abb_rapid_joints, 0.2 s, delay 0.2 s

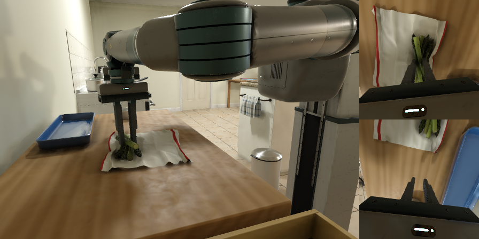R joints 88 24 -85 85 -92 95 -40, 671 -105 70, 0 -1 -100, 98 19 0, 28. L joints 83 31 -83 96 84 -94 -1, 630 142 28, -1 0 -100, 91 42 0, 23. Torso joints 681. Base. Camera 539 742 235, -10 -96 -24, -99 11 -2
T_ROB_R: MoveAbsJ [88.5,23.7,-84.9,85.3,-92.2,94.6,-39.8], vmax, fine, tool0;
T_ROB_R: g_MoveTo 28.1;
T_ROB_L: MoveAbsJ [82.6,30.6,-82.9,95.7,84.0,-94.3,-1.0], vmax, fine, tool0;
T_ROB_L: g_MoveTo 22.7;
Set_torso [680.7];
Set_base [0.0,0.0,0.0];

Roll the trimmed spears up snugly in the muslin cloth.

T_ROB_L: MoveAbsJ [84.5,30.6,-83.1,95.6,85.7,-95.0,-4.6], vmax, fine, tool0;
T_ROB_L: g_MoveTo 20.3;
